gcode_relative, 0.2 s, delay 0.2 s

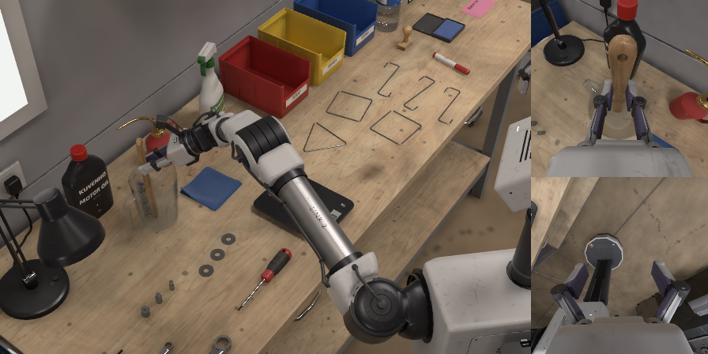R 564 -247 412, 0 0 -100, 0 -100 0, 96. L 686 651 191, 15 83 -54, 98 -18 0, 19. Camera -672 536 1479, 70 -9 -71, -14 -99 -1

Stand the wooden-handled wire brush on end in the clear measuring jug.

T2 G91 G1 X0.1 Y-0.4 Z0.1 A0.0 B0.0 C0.0 S0.0
